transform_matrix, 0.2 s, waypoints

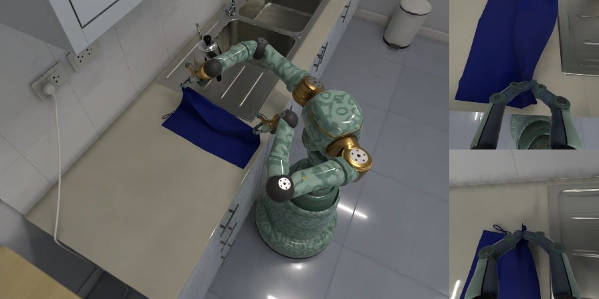R 507 -374 976, 62 -40 -68, -61 -78 -10, 0, tips 0 -7 95, 0 3 94. L 297 -107 928, 48 -47 -74, -70 -71 -1, 0, tips 0 10 97, 0 3 94. Camera 602 537 1869, -15 -53 -84, -96 28 0
right matrix: 0.493 -0.613 0.617 0.507 -0.474 -0.784 -0.400 -0.374 0.730 -0.095 -0.677 0.976; gripper: 0.000; thumb: 0.000 -0.007 0.095; index: 0.000 0.003 0.094
left matrix: 0.525 -0.702 0.480 0.297 -0.525 -0.712 -0.466 -0.107 0.669 -0.007 -0.743 0.928; gripper: 0.000; thumb: 0.000 0.010 0.097; index: 0.000 0.003 0.094

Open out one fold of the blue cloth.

right matrix: 0.547 -0.620 0.562 0.493 -0.510 -0.780 -0.364 -0.386 0.664 -0.087 -0.742 0.944; thumb: 0.000 0.009 0.086; index: 0.000 -0.016 0.081
left matrix: 0.545 -0.703 0.458 0.283 -0.544 -0.711 -0.445 -0.122 0.639 -0.006 -0.769 0.904; thumb: 0.000 -0.032 0.057; index: 0.000 0.036 0.044
